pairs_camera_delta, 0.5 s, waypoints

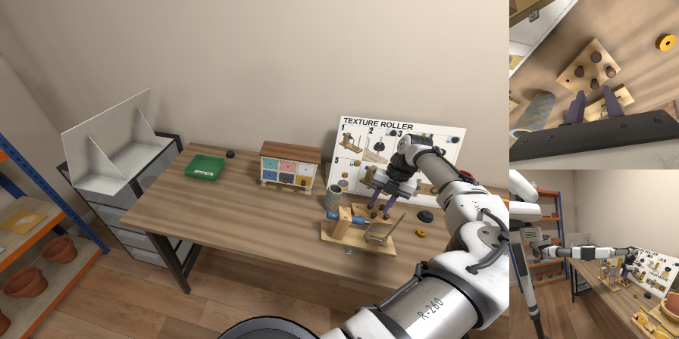R 424 124 683, -13 85 51, 79 40 -47, 33. Base. Camera 613, 0 -76 -65

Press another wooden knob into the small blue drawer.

position x=+0 y=+7 z=+3 rotation rx=+0.0 ry=+0.2 rz=-0.3 | base forward=+0 left=+0 turn_left=+0.0
